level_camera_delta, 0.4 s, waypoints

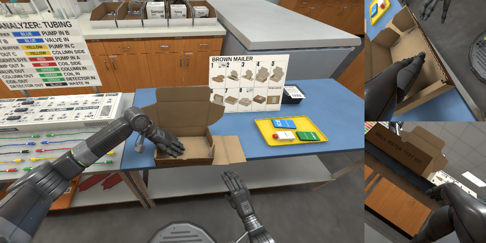R 193 678 233, -27 56 79, -18 -83 53, 96, tips 15 -12 123, 21 105 124, 4 106 126, -12 107 122, -28 105 102. L -96 581 344, -22 98 0, -97 -22 -10, 27, tips 55 -104 74, 26 -141 100, 5 -151 104, -17 -143 100, -39 -120 88. Base. Head -3 46. Camera 1397, 0 74 67, 100 0 0

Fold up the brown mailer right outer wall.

R500501501499500500500t500500500i500501500m500500500r500500500l500499500 L498516500499500502498t500500501i501497496m497501501r500498496l499498496 B500500500 E499500
